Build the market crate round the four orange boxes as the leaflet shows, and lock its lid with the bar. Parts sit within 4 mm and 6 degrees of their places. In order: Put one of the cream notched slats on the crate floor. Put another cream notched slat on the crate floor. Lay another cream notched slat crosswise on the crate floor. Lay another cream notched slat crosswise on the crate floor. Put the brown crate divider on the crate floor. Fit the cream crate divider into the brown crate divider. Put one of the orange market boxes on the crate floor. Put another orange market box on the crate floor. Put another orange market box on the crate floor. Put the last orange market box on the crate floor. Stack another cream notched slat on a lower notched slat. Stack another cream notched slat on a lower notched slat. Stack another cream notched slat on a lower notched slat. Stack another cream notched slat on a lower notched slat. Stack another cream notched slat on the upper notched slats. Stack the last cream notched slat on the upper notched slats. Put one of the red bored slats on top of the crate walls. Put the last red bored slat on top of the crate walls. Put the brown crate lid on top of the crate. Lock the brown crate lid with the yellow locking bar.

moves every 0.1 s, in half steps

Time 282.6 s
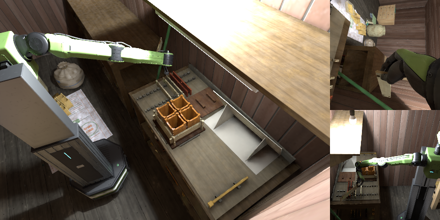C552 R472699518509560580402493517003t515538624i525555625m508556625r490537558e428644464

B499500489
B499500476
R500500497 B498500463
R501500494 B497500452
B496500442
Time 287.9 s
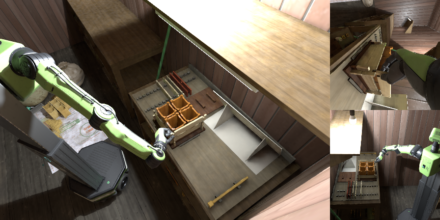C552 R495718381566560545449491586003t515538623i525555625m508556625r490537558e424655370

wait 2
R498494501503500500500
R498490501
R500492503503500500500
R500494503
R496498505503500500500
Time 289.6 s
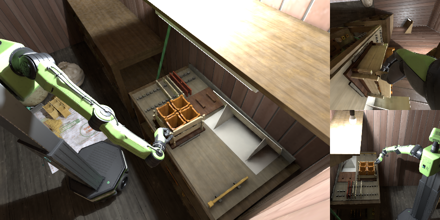C552 R493722384566560546449490586003t515538623i525555625m508556625r490537558e423656370

R497506500
R498508501497500500500
R501508502496500498500
R500506500
hold
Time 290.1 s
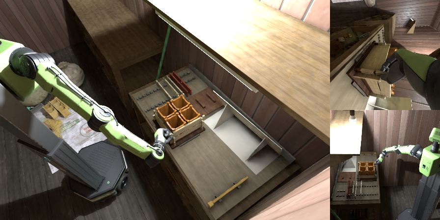C552 R493724384566560544449493586003t515538623i525555625m508556625r490537558e423656369

hold
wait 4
Rt502515494i498493497m498492496
R498498501t499500500i500499500m500499500
R497496500t500499500i500502500m500501500
R496494498501498502500t500498500i500503500m501503500
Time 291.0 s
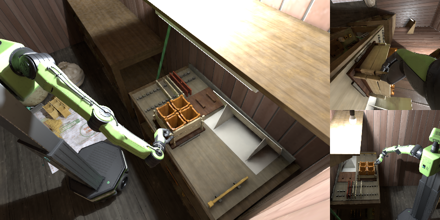C552 R493724384566560545449493586006t515536624i525556625m508558626r490537558e423656369

R490486493504494502500t500497499i500504499m500504499
R482476486505492504500i500503500
R487462475507498510500t500498500m500503500r500500501
R500452470506506518500m499501500r500501504
R520456473501516522500i499500500
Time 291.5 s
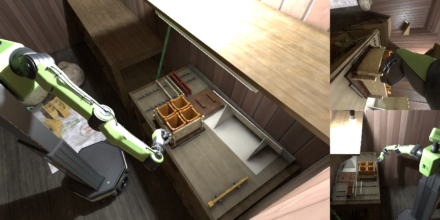C552 R491717379561563548449485584014t514533623i525561625m508562625r490538560e424654370

R538468480496526522500t501500501i499500500m498500500r500501504
R548482488495532521500r500502504
R551490492496534518500
R552498494496536518500i500501500
R552500494496538515500
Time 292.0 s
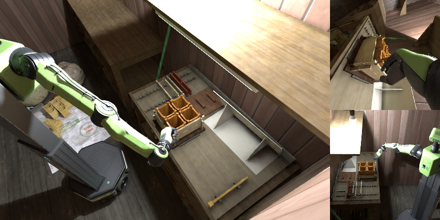C552 R502713375559575529476481595014t515533624i524561625m506562625r490540565e428650372

R552502497497538512500r500500501
R552502497497538510500m500499500
R553504498497538510500
R552506497497538507500
R550506498497540507500
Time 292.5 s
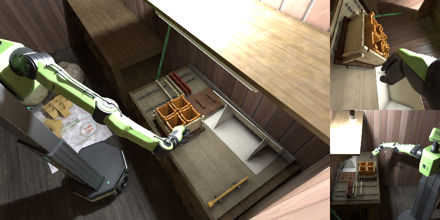C552 R516714373557582508511483598014t515533624i524562625m506561625r490540566e430648373

R550506498498540504500
R548506498498540501500
R546506499497540500500
R543506498497540500500
R539504499498540497500
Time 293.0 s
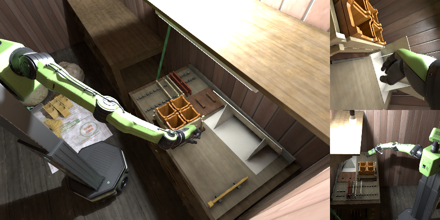C552 R528715372554583486546485588014t515533624i524562625m506561625r490540566e431646374

R536504499498538494500
R533502501498538494500
R529500499497540492500
R524498500496540491500
R520496500497538490500
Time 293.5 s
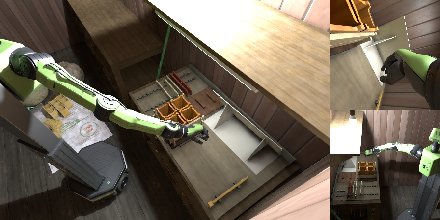C552 R535716371550579466572483567014t515533624i524562625m506561625r490540566e432645375

R514496499496538488500
R507494500495538489500
R503492500495538489500
R499490498495538489500
R493490497493538490500
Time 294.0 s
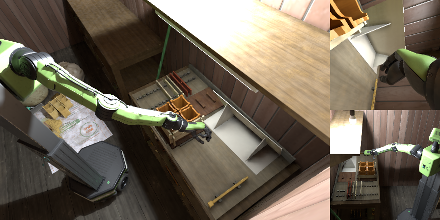C552 R537714370543573447589477540014t515533624i524562625m506561625r490540566e432647376

R487488499491538491500
R482488499493538493500
R476488498492538496500
R470486497490538497500
R463486497490540500500
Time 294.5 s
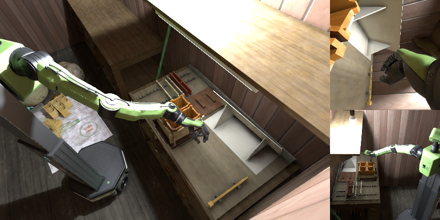C552 R531711369526567430596473510014t515533624i524562625m506561625r490540566e432650380

R458488496491540501500
R455488496491538504500
R449488495489538505500
R445488493489538508500
R443490492488538511500
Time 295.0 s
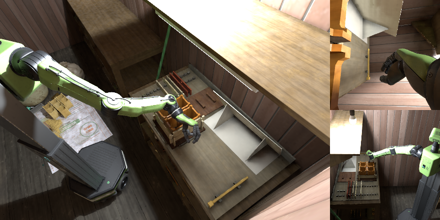C552 R518708367498561421595476479014t515533624i524562625m506561625r490540566e432654385

R445490493489534513500
R448490493491530511500
R458492493493524510500
R468494496494518509500
R482496499496510505500
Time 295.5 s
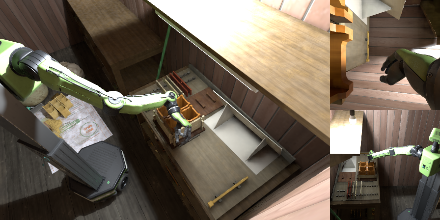C552 R506706366473554420589483458014t515533624i524562625m506561625r490540566e433655389

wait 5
R502498499
hold
hold
hold
B500500502
